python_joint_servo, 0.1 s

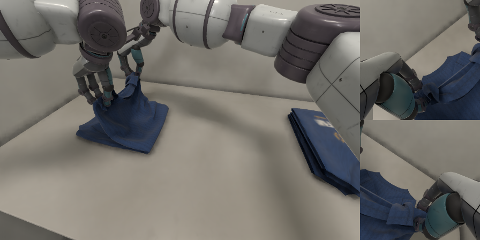R joints 136 10 -92 65 113 -60 -24, 859 193 990, 0 0 -100, 26 97 0, 0, tips 22 50 152, 30 73 154, 6 69 153. L joints 157 48 -111 121 83 -108 133, 660 247 990, 0 0 -100, -39 -92 0, 4, tips 23 -49 151, 30 -73 154, 6 -74 154. Torso joints 286. Base. Head 0 40. Camera 261 0 1245, 77 0 -64, 0 -100 0
right.servo_j([2.374, 0.183, -1.608, 1.136, 1.976, -1.041, -0.412])
right.gripper.move(0.000)
right.move_thumb(0.022, 0.050, 0.152)
right.move_index(0.030, 0.073, 0.154)
right.move_middle(0.006, 0.069, 0.153)
left.servo_j([2.742, 0.833, -1.939, 2.117, 1.440, -1.890, 2.322])
left.gripper.move(0.004)
left.move_thumb(0.023, -0.049, 0.151)
left.move_index(0.030, -0.073, 0.154)
left.move_middle(0.006, -0.074, 0.154)
torso.move(0.286)
base.move(0.000, 0.000, 0.000)
head.move(0.001, 0.698)

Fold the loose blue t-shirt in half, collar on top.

right.servo_j([2.352, 0.155, -1.619, 1.114, 1.965, -1.015, -0.416])
right.gripper.move(0.001)
right.move_thumb(0.024, 0.069, 0.144)
right.move_index(0.029, 0.057, 0.148)
right.move_middle(0.006, 0.065, 0.151)
left.servo_j([2.718, 0.857, -1.962, 2.124, 1.397, -1.866, 2.317])
left.gripper.move(0.000)
left.move_thumb(0.024, -0.067, 0.144)
left.move_index(0.030, -0.059, 0.149)
left.move_middle(0.006, -0.068, 0.151)
torso.move(0.288)
